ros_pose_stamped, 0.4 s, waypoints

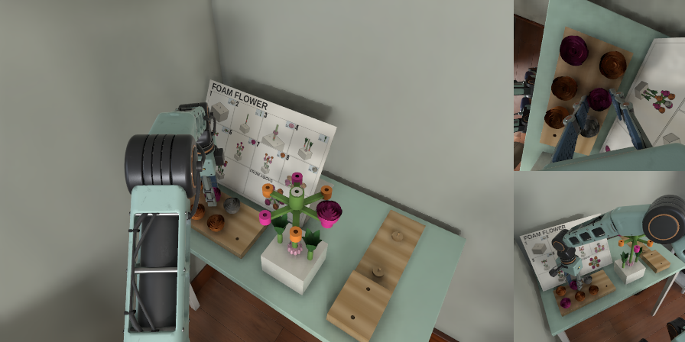R 517 369 52, 0 0 -100, 82 58 0, 47. Base. Camera 84 -157 842, 53 43 -73, 58 -81 -6
pose: {position: {x: 0.5169, y: 0.3694, z: 0.0521}, orientation: {x: 0.460, y: 0.888, z: 0.000, w: 0.000}}
gripper: {position: 0.0467}
base: {forward: 0.0000, left: 0.0000, turn_left: 0.000}

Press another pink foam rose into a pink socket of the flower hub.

pose: {position: {x: 0.5144, y: 0.3636, z: 0.0918}, orientation: {x: 0.460, y: 0.888, z: 0.001, w: 0.000}}
gripper: {position: 0.0369}
base: {forward: 0.0001, left: 0.0001, turn_left: 0.000}
